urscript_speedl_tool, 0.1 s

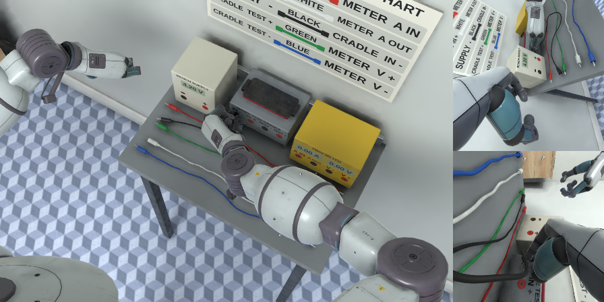R 23 1239 665, 41 55 73, -84 -9 54, 0, tips 21 47 151, 25 71 153, 9 55 86. L -285 1150 756, 0 87 49, -100 0 -1, 19, tips 24 -30 133, 26 -85 135, 9 -54 93. Base. Camera 1290, 0 91 42, 100 0 0

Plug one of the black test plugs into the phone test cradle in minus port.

speedl(in_tool([0.009, -0.005, -0.008, 0.00, 0.00, 0.00]), a=5) # right
rq_move(255) # right
set_thumb([0.004, -0.016, 0.008]) # right
set_index([0.001, 0.013, 0.006]) # right
set_middle([0.000, 0.001, -0.014]) # right
speedl(in_tool([0.000, 0.000, 0.000, 0.00, 0.00, 0.00]), a=5) # left
rq_move(214) # left
set_thumb([0.000, 0.000, 0.000]) # left
set_index([0.000, 0.000, 0.000]) # left
set_middle([0.000, 0.000, 0.000]) # left
set_base([0.000, 0.000, 0.00])
